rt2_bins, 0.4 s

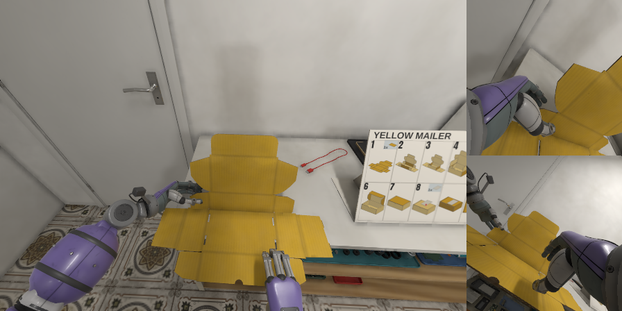R 311 -67 825, 73 9 -68, 67 7 74, 53, tips 15 13 125, 21 81 126, 4 81 125, -12 81 121. L 516 149 825, 14 -93 -33, -94 -23 24, 47, tips 15 -15 125, 21 -78 125, 4 -78 126, -12 -79 122. Base. Camera 172 7 1314, 74 6 -66, 8 -100 0

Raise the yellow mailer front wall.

0 104 198 107 130 99 136 113 128 128 128 128 128 128 128 128 128 128 128 128 129 99 126 128 128 128 129 128 128 128 128 128 128 128 128 128 128 128 128 128 128 128
